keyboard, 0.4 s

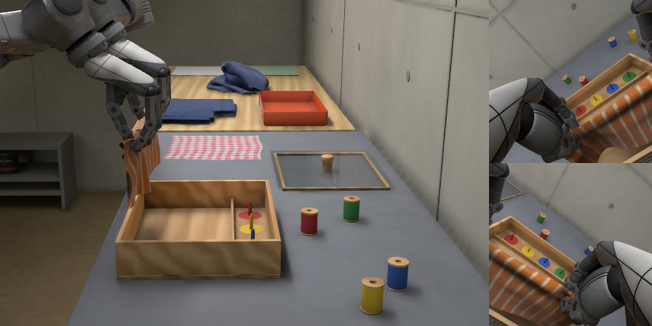R -173 268 1041, 1 100 0, 100 -1 2, 0, tips 17 43 133, 24 59 134, 8 53 136, -11 51 132. L -178 268 1212, 1 100 0, -100 1 -3, 0, tips 17 -43 133, 24 -60 133, 7 -54 137, -11 -52 132. Base. Camera 480, 0 28 96, 100 0 0

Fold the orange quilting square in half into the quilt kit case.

R> s1 L> a1 r1 s1
